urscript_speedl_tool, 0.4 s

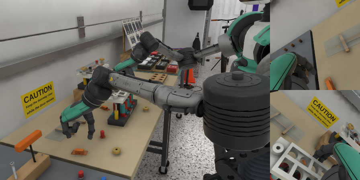R -51 325 804, 0 100 0, -97 0 26, 63, tips 16 8 124, 24 86 126, 6 85 125, -10 43 56, -22 42 51. L -174 375 535, 0 100 0, 100 0 -9, 34, tips 16 -12 124, 15 -79 125, 7 -43 75, -10 -40 66, -21 -39 60. Base. Camera 1298, 0 38 92, 100 0 0

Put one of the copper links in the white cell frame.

speedl(in_tool([0.001, -0.004, 0.004, 0.00, 0.00, 0.00]), a=5) # right
rq_move(126) # right
set_thumb([-0.003, -0.001, -0.001]) # right
set_index([0.000, 0.000, 0.000]) # right
set_middle([0.000, 0.000, 0.000]) # right
set_ring([0.000, 0.000, 0.000]) # right
set_little([0.000, 0.000, 0.000]) # right
speedl(in_tool([0.000, -0.001, 0.021, 0.00, 0.00, 0.00]), a=5) # left
rq_move(186) # left
set_thumb([0.000, 0.001, 0.000]) # left
set_index([0.000, 0.003, 0.001]) # left
set_middle([0.000, 0.000, 0.000]) # left
set_ring([0.000, 0.000, 0.000]) # left
set_little([0.000, 0.000, 0.000]) # left
set_base([0.000, 0.000, 0.000])
